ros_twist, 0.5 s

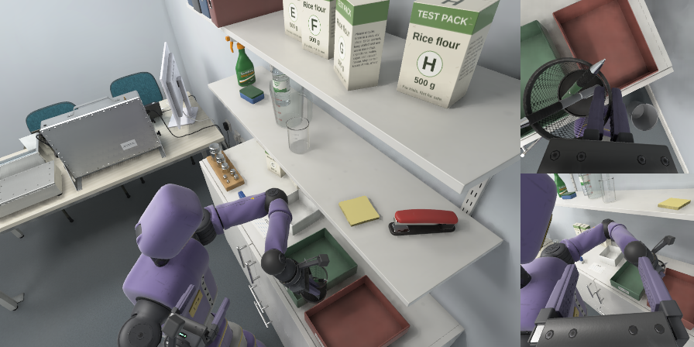R 216 -86 519, 8 99 -7, 100 -9 -5, 68. L 393 109 252, 57 13 -81, 23 -97 0, 7. Camera 471 -294 1105, -30 66 -69, 95 30 -13

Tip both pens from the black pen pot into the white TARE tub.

right_twist: {linear: {x: -0.002, y: -0.001, z: -0.073}, angular: {x: 0.00, y: 0.00, z: 0.00}}
right_gripper: {position: 0.068}
left_twist: {linear: {x: 0.000, y: 0.001, z: -0.074}, angular: {x: 0.00, y: 0.00, z: 0.00}}
left_gripper: {position: 0.000}
